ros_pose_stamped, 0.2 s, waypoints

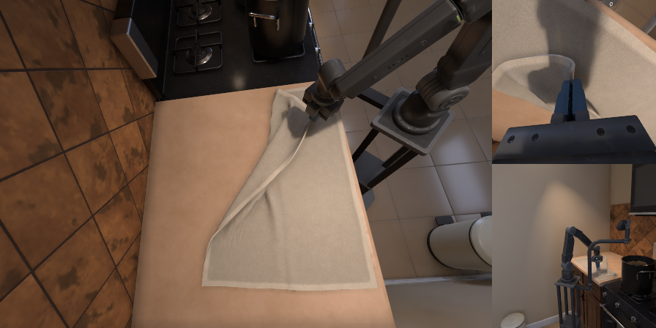R 223 -234 70, -1 -7 -100, 14 99 -8, 2. Camera 629 -67 704, -21 -33 -92, -66 74 -12
pose: {position: {x: 0.2226, y: -0.2337, z: 0.0695}, orientation: {x: -0.070, y: -0.997, z: 0.037, w: 0.003}}
gripper: {position: 0.0025}

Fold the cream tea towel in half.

pose: {position: {x: 0.2295, y: -0.2396, z: 0.0795}, orientation: {x: -0.071, y: -0.997, z: 0.039, w: 0.004}}
gripper: {position: 0.0000}
